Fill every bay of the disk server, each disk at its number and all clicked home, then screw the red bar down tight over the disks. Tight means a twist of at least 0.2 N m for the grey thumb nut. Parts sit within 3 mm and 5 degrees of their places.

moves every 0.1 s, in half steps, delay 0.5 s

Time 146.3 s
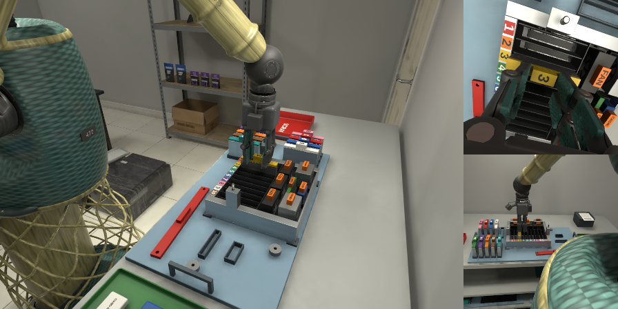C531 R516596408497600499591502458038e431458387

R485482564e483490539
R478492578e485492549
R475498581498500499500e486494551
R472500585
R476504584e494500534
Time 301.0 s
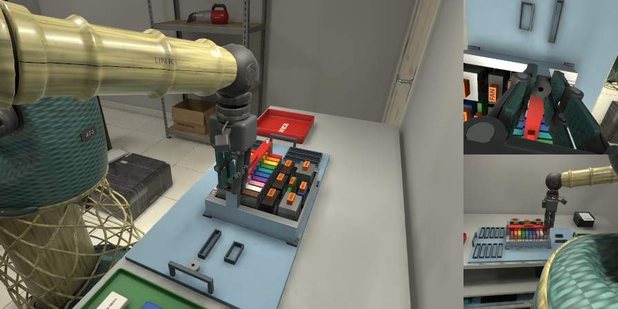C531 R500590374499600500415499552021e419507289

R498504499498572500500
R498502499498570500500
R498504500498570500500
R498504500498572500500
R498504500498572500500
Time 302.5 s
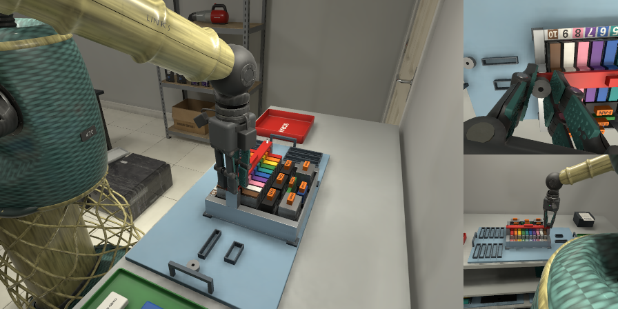C531 R500590374500600500575500566021e415481306

hold
hold
hold
hold
hold
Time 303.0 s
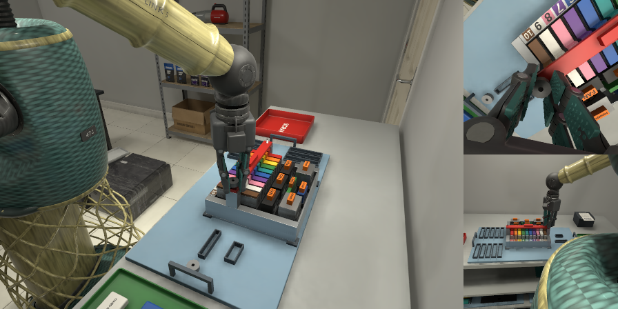C531 R500590374500600501599500516021e414471317

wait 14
R500502500500502502500
R500502500500514502500
R498502500500526502500
R498502500498530500500
R498502500498530500500
R498502500500530502500
R498502500500530502500
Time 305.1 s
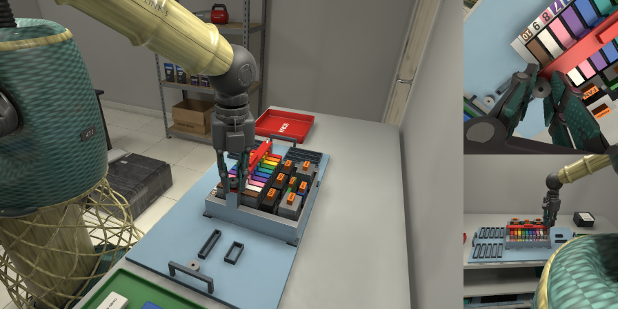C531 R500590374500600500599500513020e414470318

R498502500498530500500
R498502500498530500500
R498502500500532502500
R498502500500532502500
R498502500498530500500
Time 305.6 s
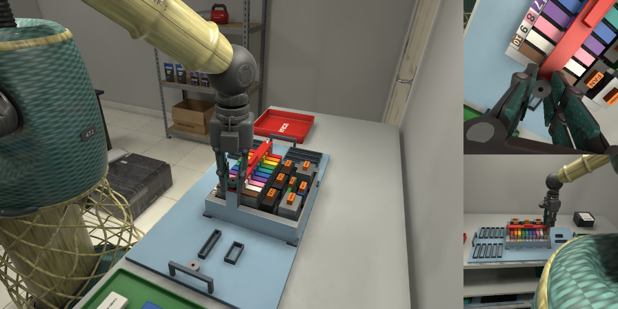C531 R500590374500600500598500482020e413464325

R498502500498530500500
R498502500500530502500
R498502500500530502500
R498502500498530500500
R498502500498532500500
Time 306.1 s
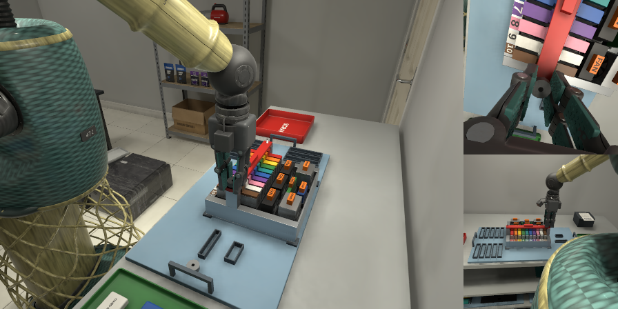C531 R500590374500600500590500456020e413461332

R498502500500532502500
R498502500500528502500
R498502500498516500500
hold
hold
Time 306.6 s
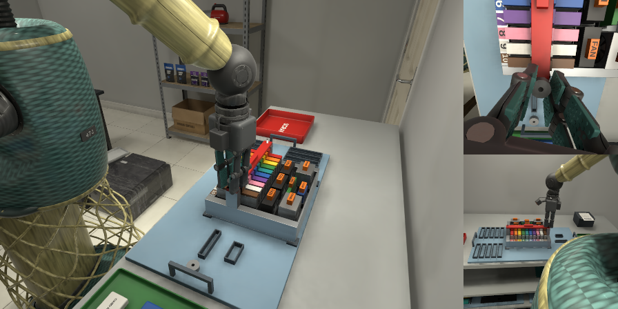C531 R500590374500600500574500433020e413457340

R498502500500504502500
R498502500500520502500
R498502500500538500500
R498504500500546500500
R499504502499546502500
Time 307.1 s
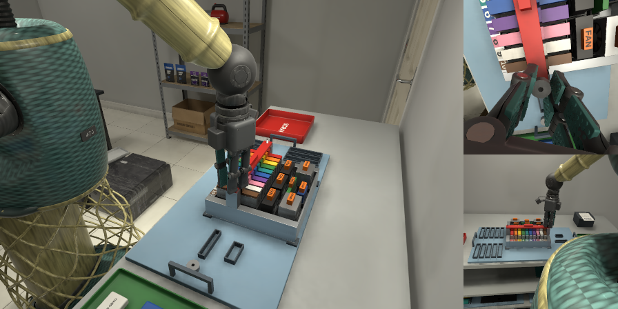C531 R500590374500600500562500422020e413454346

R499504502499546502500
R499504502498542500500
R499504502498524500500
hold
hold
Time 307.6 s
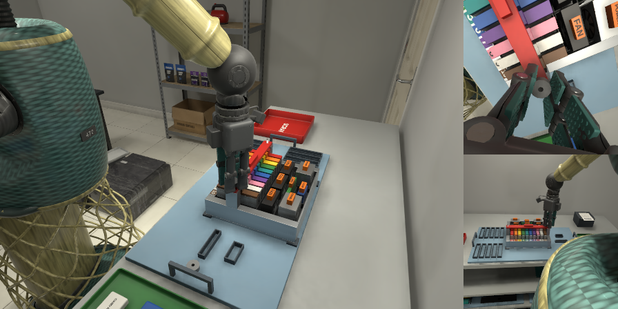C531 R500590374500600500534500406020e413451357

R500500500500500500514
R500500500500500500512
hold
hold
hold
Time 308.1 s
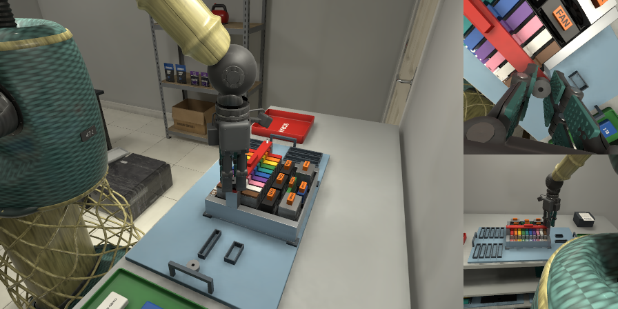C531 R500590374500600500515500401020e414448372

hold
hold
hold
hold
hold
hold
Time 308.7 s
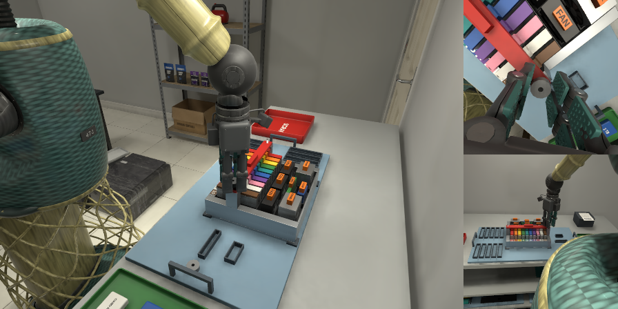C531 R500590374500600500515500401032e414448372

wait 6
R500500500500494500500
R500500500500472500500
R500500500500450500500
R500500500500442500500
R500500500500438500500
R500500500500440500500
R499500502502440500500
R498500500502440500500
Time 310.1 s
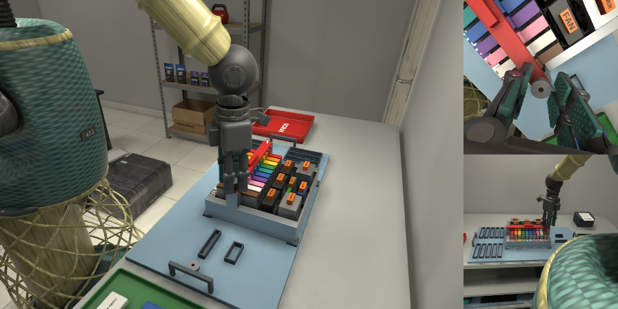C531 R500590374500600500529500404033e414448370

R500500500500440500500
R500500500500440500500
R500498502500440500500
R498500500500440500500
R500500500500440500500
